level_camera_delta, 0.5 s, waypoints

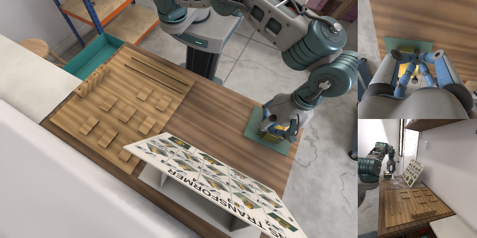R 311 524 221, 0 100 0, -39 0 92, 16, tips 0 -17 157, 18 0 158, 0 18 157, -17 0 157. Base. Camera 617, 1 91 42, 100 -1 0

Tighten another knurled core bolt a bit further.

R500500500500546500485t500514492i475500486m500477487r521500488 B500500500
